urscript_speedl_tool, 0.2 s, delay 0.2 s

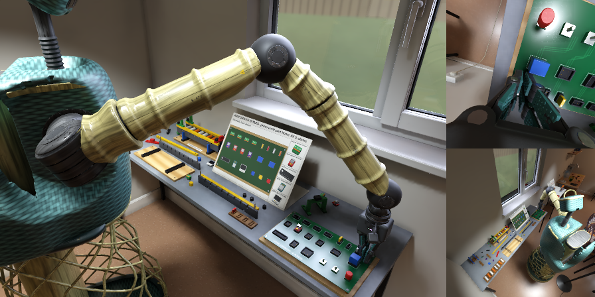R 441 733 677, 1 100 1, -70 0 72, 5. Base. Camera 1515, 0 47 88, 100 1 0

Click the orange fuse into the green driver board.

speedl(in_tool([-0.002, -0.001, -0.051, 0.00, 0.00, 0.00]), a=5)
rq_move(255)
set_base([0.000, 0.000, 0.00])
